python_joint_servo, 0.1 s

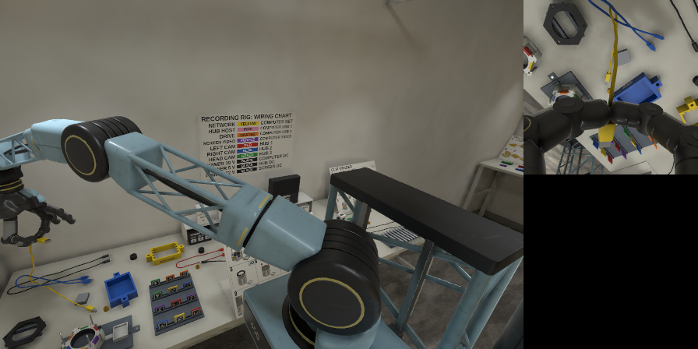R joints 49 69 -1 39 -1 79 74, 645 -687 1098, -10 6 -99, -54 -84 1, 0, tips 0 -12 158, 30 107 170, 0 8 161, -30 107 170. Torso joints 690. Base. Camera 330 223 1636, -44 -81 -39, -89 46 5
arm.servo_j([0.847, 1.198, -0.020, 0.682, -0.022, 1.375, 1.296])
arm.gripper.move(0.000)
arm.move_thumb(0.000, -0.012, 0.158)
arm.move_index(0.030, 0.107, 0.170)
arm.move_middle(0.000, 0.008, 0.161)
arm.move_ring(-0.030, 0.107, 0.170)
torso.move(0.690)
base.move(0.000, 0.000, 0.000)

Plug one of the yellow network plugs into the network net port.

arm.servo_j([0.849, 1.174, -0.022, 0.641, -0.017, 1.444, 1.289])
arm.move_thumb(0.000, -0.009, 0.157)
arm.move_index(0.030, 0.107, 0.171)
arm.move_middle(0.000, 0.003, 0.158)
